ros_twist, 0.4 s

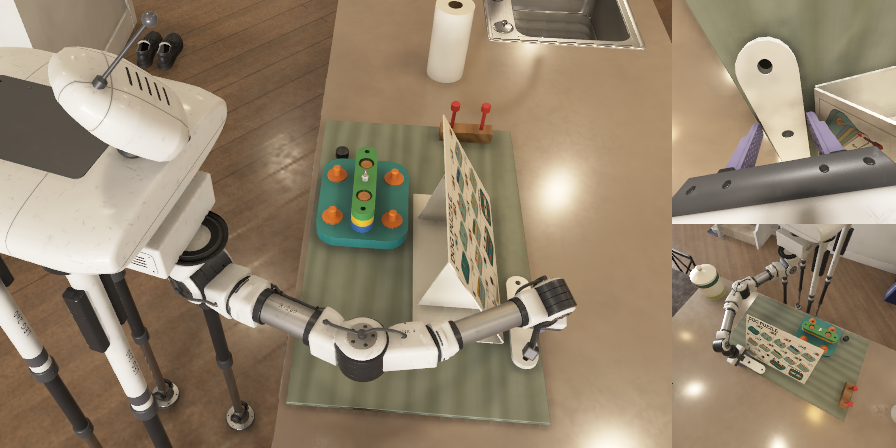R 876 201 26, -8 33 -94, -97 -23 0, 61. Base. Camera 730 -642 1226, -21 62 -76, 95 32 1

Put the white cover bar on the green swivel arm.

twist: {linear: {x: 0.000, y: 0.001, z: 0.000}, angular: {x: 0.00, y: 0.00, z: 0.00}}
gripper: {position: 0.044}
cmd_vel: {linear: {x: 0.000, y: 0.000}, angular: {z: 0.000}}
